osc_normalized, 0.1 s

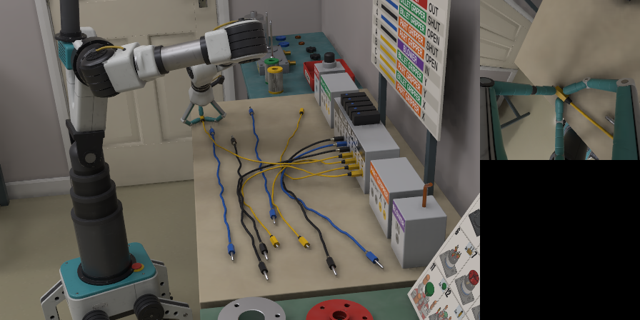R 411 73 -13, 13 51 -85, -20 -82 -53, 15, tips 0 -15 166, 13 6 165, -12 5 165. Base. Camera -250 -1905 877, 33 83 -45, 91 -40 -6

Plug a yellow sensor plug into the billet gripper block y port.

[-0.006, 0.000, 0.013, 0.000, 0.000, 0.000, 1.00, 0.000, 0.000, 0.000, -0.004, -0.003, -0.007, 0.000, 0.000, 0.000, 0.000, 0.000, 0.000]
